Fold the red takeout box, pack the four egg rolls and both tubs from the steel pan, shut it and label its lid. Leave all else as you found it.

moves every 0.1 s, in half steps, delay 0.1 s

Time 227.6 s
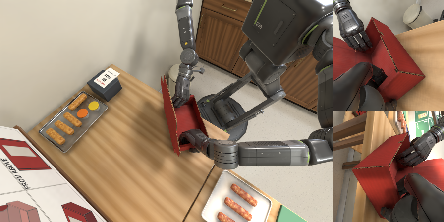C560 R511661348444581483527498404004t515535624i521554625m504554624r487555620l473553609e524582447 L526665296474595485524492403022t515471623i521434624m504433624r488431621l473431609e617605281

L495500505494496465500
L497498505496496478500t501498500
Rt502528488r501499500l501498499 L500496502499498492500
Lt500496499
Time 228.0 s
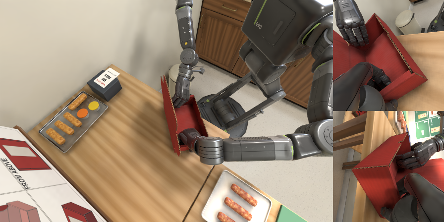C560 R511661348444581483527498404004t515535624i521554625m504554624r487555620l473553609e524582447 L526665296490598482524485404022t516472623i521435624m504433624r488431621l473430609e609603283

hold
hold
Lt500497499
hold
L501496506t500496499
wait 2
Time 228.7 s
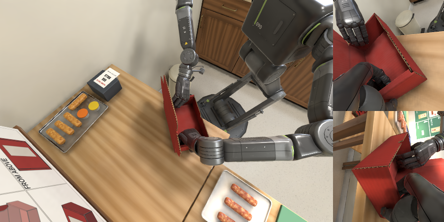C560 R511661348444581483527499404004t515535624i521554625m504554624r488554621l473553608e524582447 L526665296490598482524485404021t516471623i521435624m504433624r488431621l473430609e609603283

hold
Lt499504501i500501501m500502501r499504500l499504500
hold
Li500502501m500503501l499504500
Lt500502501i500499500m500504500r500504500l500505500
Lm500505500r500504500
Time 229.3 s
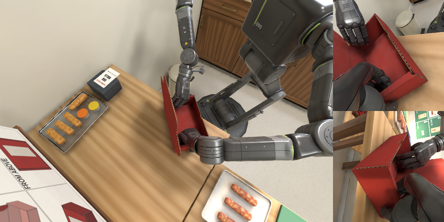C560 R511661348444581483527498404004t515535624i521554625m504554624r488554621l473553608e524582447 L526665296490598483524485404024t515475624i521435625m504435625r487435621l472434609e609603283

Lt500499500i500501500m499500500r500505500l500504500
Lt501487497i500508498m500502498r500504500
Lt502475492i500514496m500505497
Lt503469488i500516494m501508496r501504499
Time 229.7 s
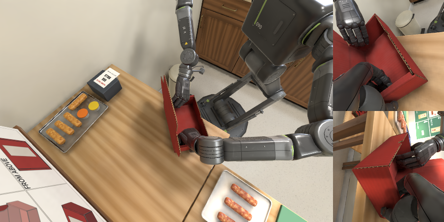C560 R511661348444581483527499404004t515535624i521554625m504554624r488554621l473553608e524582447 L526665296490598482524485404021t515473624i521437625m504437625r487439621l472439609e609603283

Lt503472489m500507498r501505498
L501496504i499515495m500507498r501505498l500502500
L501496504500502500500t502476491m500506499r500502499l500503500
L499496504i499512496m500505499r500501500l500504500
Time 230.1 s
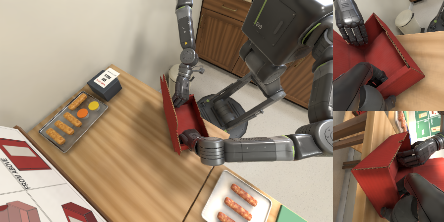C560 R510661349444581483527499404004t515535624i521553625m504554624r488554621l473553608e524582447 L526665295490598482524485404005t516464622i521444623m504443623r488443620l472439609e609603283

Lt502476490i499513495m500506498l500504500
Lt502476490i499515495m500507498
Lt502475489m501508497r500502499l500503500
Li499515494
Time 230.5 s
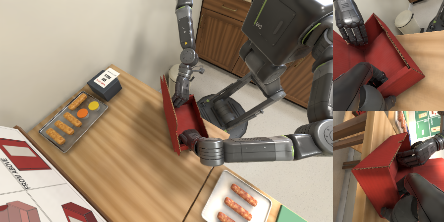C560 R510661349444581483527499404004t515535624i521554625m504554624r488554621l473553608e524582447 L526665295490598482523485404004t516464623i521445625m504444624r488443620l472445609e609603283

Lt501487495i499507497m500503498r500501500l500501500
Lt500499500i500499500m499499500r500499500l500499500
Lt500501500i500498500m499498500r500498500l500498500
Li500498500m500498500r500497500l500497500
Lt500500499i500498500m500497500r500497500l500496500
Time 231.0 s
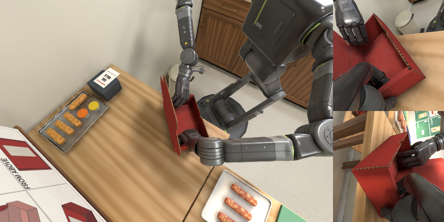C560 R510661349444581483527499404004t515535624i521554625m504554624r488554621l473553608e524582447 L526665295490598482523485404009t516467623i521444625m503443624r488442620l472444609e609603283

Lt500501499i500497500m500497500r500497501l500496500
Ri499483492r499500500l502499499 Lt500501499i500497500m500497500r500497500l500497500
hold
L500496502501500508500
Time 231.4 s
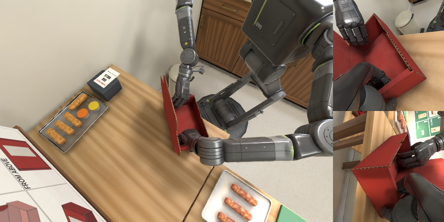C560 R511661348444581483527499404004t515535624i521554625m504554624r488554621l474553608e524582447 L526665295490598482523485404015t515470623i521441624m503439624r488438621l472440609e609603283

Rr501498499l501500500 L500494500502502522500
L500492498503504532500t500498499
Rl499501500 L498490498504504536500t500497499
L496492499505504538500
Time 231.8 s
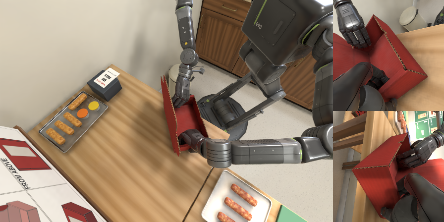C560 R511661348444581483527498404004t515535624i521554625m504554624r488554620l475554608e524582447 L525664295474595485523491403015t516470622i521440624m504439624r488438620l472439609e615605281

Ri499482491r500499500l498502501 L496494499505504538500
L494494501502502536500
L494496501498502537500
Rt504528488i502483493r500498499l500499500 L492498501496502537500t500497500
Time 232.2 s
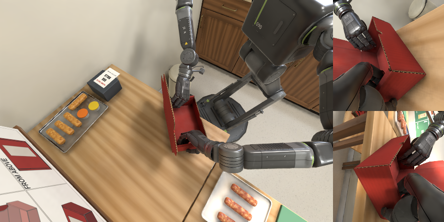C560 R511661348444581483527498404004t514535624i517554625m504554624r488554621l472556609e524582447 L522663294449585487523499403015t516470622i521440624m504439624r488438620l472439609e624608280

L492500501494500536500
L490500502494500534500e525514502
L488500502493500528500t500496499
L490500502495500519500t500495498
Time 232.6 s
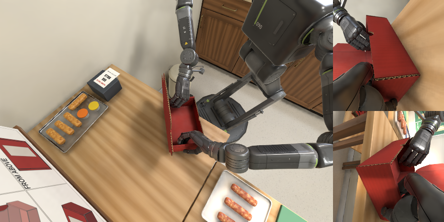C560 R511661348444581483527498404004t514536624i517555625m504554624r488553620l473554609e524582447 L519663294429569484522501403015t516470623i521440624m504439624r488438620l472439609e631611280

L494500503
Ri503482492l500499500 Lt499495498
hold
Lt499495498
Lt499505502i500502501m500502501r500502501l500505500
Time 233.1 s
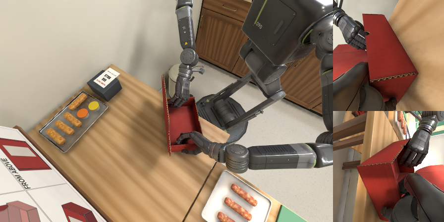C560 R510661349444581483527499404004t514536624i517555625m504554624r488553620l472554609e524582447 L518663293425564483522501403013t516468622i521440624m504439624r488438620l472439609e632613280

Rt503527488i503481491r499500500l500499500 Lt499506503
Li500503500m500503501r500503501l500505500
Li500505500m500504501r500504500l500504500
Li500505500m500505500r500505500l500503500
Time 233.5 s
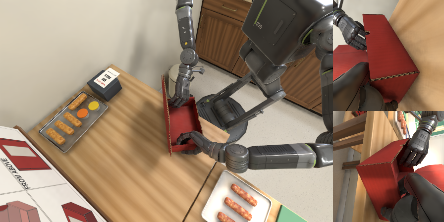C560 R510661348444581483527498404004t515536624i521555625m504554624r487553620l472553609e524582447 L518663294425564484522501402017t514474625i521442625m504441625r488440622l472444609e632613280

Li500504500m500505500r500505500l500501500
Li500505500m500506500r500505500
Lt501489498i500503499m501501499r500507500l501501500
Lt502477493i499508496m501503497r500502499
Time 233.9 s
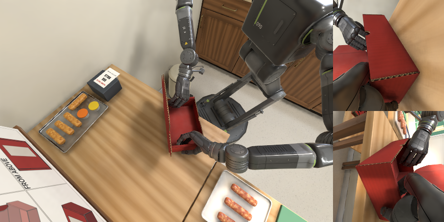C560 R510661348444581483527498404004t516536624i521555625m504554624r487553620l472553609e524582447 L518663294425565484522501402012t514474625i521448626m503447626r488445622l472445609e632613280

Lt504468488i498513493m501506496r500505498l501502499
Lt503470488i498514493m500508496r501507497l500503499
Li499515493m500509496r501506497
L500498502500500502500t504471488r501507497
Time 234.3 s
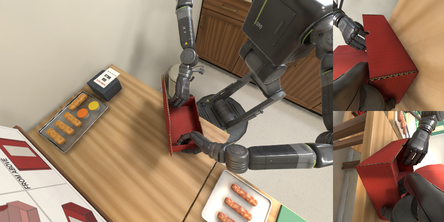C560 R510661348444581483527498404004t516536624i521555625m504554624r487553620l472553609e524582447 L518663294425565484521501402004t514468624i517449624m504447624r487446622l472446609e632613280

L500502500503504504500i502515493m501507496l501503499
Rt500527488m500495498r501499500l501499500 L502506500505508503500i496513494r501506497
L504510497505508503500m501507497
L502512500504506501500
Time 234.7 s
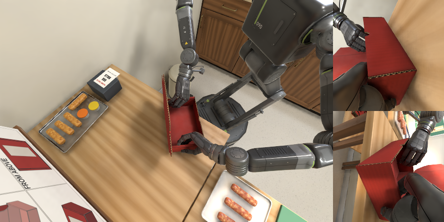C560 R511661348444581483527498404004t515536624i521555625m504554624r487553621l473552609e524582447 L518663294423563489517503401004t513468624i517450624m504448624r487447622l471447609e632615281

L502514500i503515493l503504499
L500518500502500500500
L500520500
L500522500l505505498
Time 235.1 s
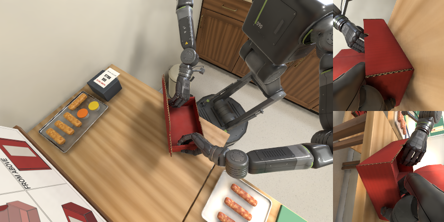C560 R511661348444581483527498404004t515536624i521555625m504554624r488553621l473552609e524582447 L518663294422562491515504401004t512468623i517450624m504448625r487447621l470447610e631616282

Lt506470487i503514493m501506496r501504499l503503499
hold
hold
Lt503484496i502508497m500504499r500502499l502502499
Lt500501500i500501500m500501500r500500499l501500500
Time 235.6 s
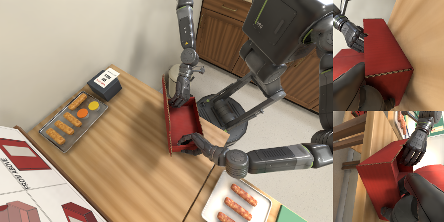C560 R511661348444581483527498404004t515536624i521555625m504554624r488553621l473552609e524582447 L518664294422562491515504401004t512467623i517449624m504448624r488446622l469446610e631616282

Lt500501500i500499500m500499500r500499499l500499500
Lt501502500i499499500m500499500r500499500l501499500
Lt501501500i499498500m500498500r500498500l500498500
Lt501502500i499497500m500497500r500497500l501497500
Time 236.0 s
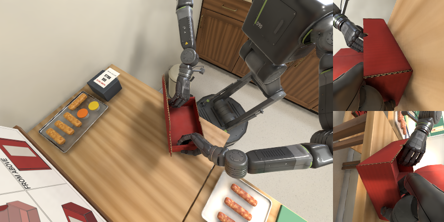C560 R511661348444581483527498404004t515536624i521555626m504554624r488553621l473552609e524582447 L518665294424564491515505401008t511471624i517448624m504446625r488445621l469445610e631616282

Lt502507500i499486501m500493500r500489500l502490499
Lt503510501i500487501m500488501r500491500l502487500
Lt503506501i502487501m500490500r500491500l502487500
Rt500526489i499480490r500498499 Lt502501500i502492500m500492500r500492500l501491500
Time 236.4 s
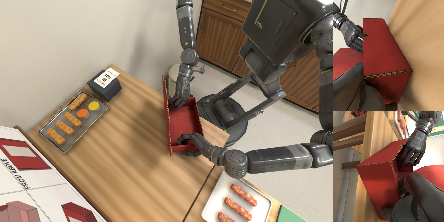C560 R511661348444581483527498404004t515536624i521555626m504554624r488553621l473552609e524582447 L519665294424565491516505401026t513478624i516436625m504436625r488436621l471434610e631616282

Lt501498500i504495500m500495500l502495499
L500512500
Lr500499500
hold
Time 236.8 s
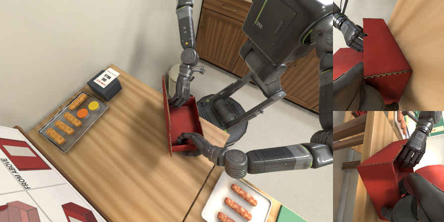C560 R511661348444581483527498404004t514536624i518555625m504554624r488553620l473552609e524582447 L519665294424565491516505401032t515477624i521430625m504430625r487429621l473427609e631616282

L500508500498502502500
L500500498498504500500
L500492498498504498500
L502484498495504497500
L502478500496504490500
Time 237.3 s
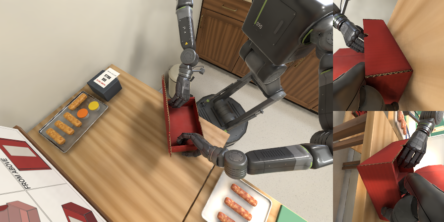C560 R511661348444581483527499404004t514536624i518555625m504554624r488553620l473552609e524582447 L519664293426566491515503401032t515477624i521430625m504430625r487429621l473427609e630615281

L500480502499504480500
L496486501501502471500
L494490501502500467500
L494494501503500473500
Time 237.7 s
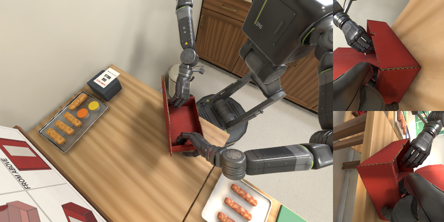C560 R511661348444581483527498404004t514536624i518555625m504554624r488553620l473552609e524582447 L519662292437578492513500401032t515477624i521430625m504430625r487429621l473427609e623611281

Rt501525489i502480490l499499500
hold
hold
hold
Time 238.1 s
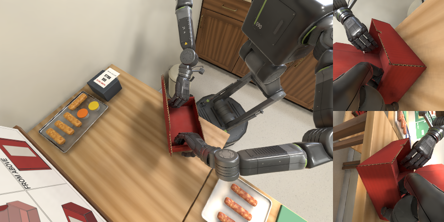C560 R511661348444581483527498404004t514536624i519555625m504554624r488553620l472552609e524582447 L518662292444583494512501401032t515477624i521430625m504430625r487429621l473427609e620610281

hold
hold
Re498524511
Re496550523
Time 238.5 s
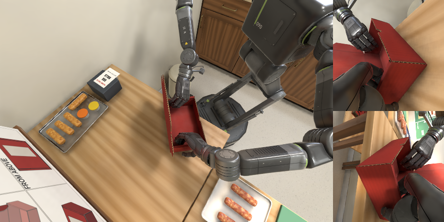C560 R511661348444581483527498404004t514536624i519555625m504554624r488553620l472552609e524582447 L518662292444583493513501401032t515477624i521430625m504430625r487429621l473427609e620610281

Re497562529
Re500566526 L501496504e498492498
Re506568523 Le498492498
Ri500481491r500499500l501500499e510572521
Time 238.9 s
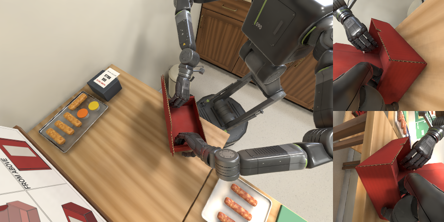C560 R511661348444581483527499404004t514536624i519554625m504554624r488553620l472552609e523593452 L518662293444583493512501401032t515477624i521430625m504430625r487429621l473427609e620610281

Re513574518
Re519574515
Rt498526489i496484493m500496498r500498499l500498500e524578510
Re527574505
